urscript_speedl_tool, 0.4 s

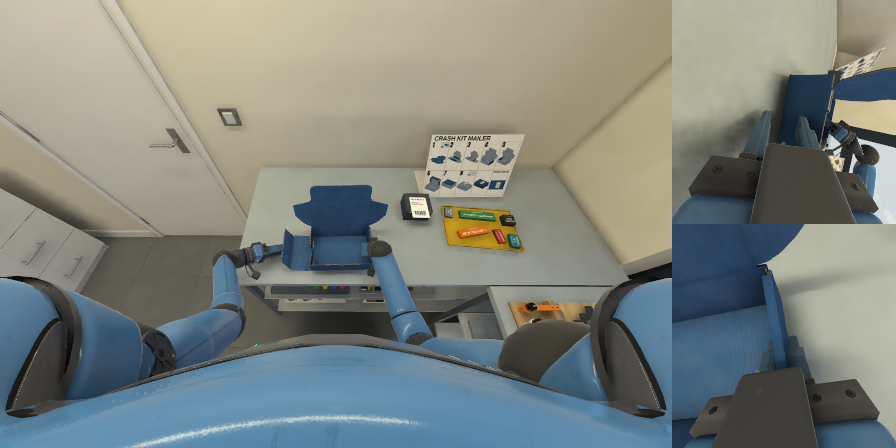R 145 879 431, -2 87 49, 100 1 2, 17. L -234 866 414, 78 46 42, 50 -86 2, 37. Base. Head 0 58. Camera 907, 0 85 53, 100 0 0

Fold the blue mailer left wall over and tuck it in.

speedl(in_tool([0.000, 0.000, 0.000, 0.00, 0.00, 0.00]), a=5) # right
rq_move(209) # right
speedl(in_tool([-0.009, 0.055, 0.020, 0.00, 0.00, 0.00]), a=5) # left
rq_move(102) # left
set_base([0.000, 0.000, 0.000])
set_head([0.00, 0.00])
